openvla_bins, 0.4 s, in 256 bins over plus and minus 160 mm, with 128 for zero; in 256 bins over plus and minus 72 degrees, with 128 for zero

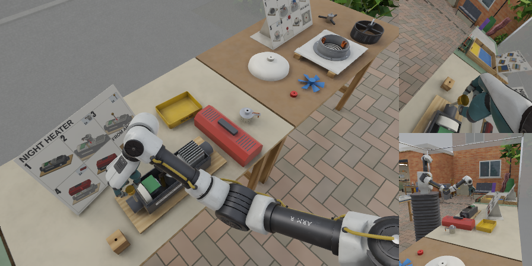R -209 171 751, 2 60 80, -77 53 -37, 12, tips 14 28 124, 16 64 125, 7 45 63, -10 43 56, -22 42 51. Base. Camera 931, -1 -60 -80

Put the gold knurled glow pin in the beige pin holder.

85 180 99 128 136 139 0 128 128 128 128 128 128 128 128 128 128 128 128 128 128 128 128 128 128
